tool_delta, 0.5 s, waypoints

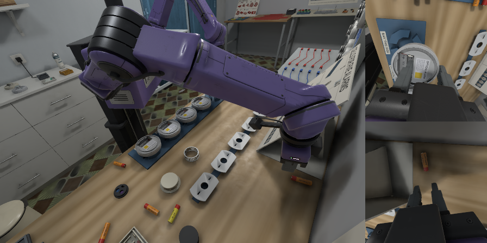R 240 398 277, 18 97 15, -42 21 -88, 25. L 134 361 747, 6 97 -22, 67 -20 -72, 53. Base. Camera 485, -8 62 78, 99 13 0

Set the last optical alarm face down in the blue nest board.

R535499530490503499500 L511479518522513487491 B500500500
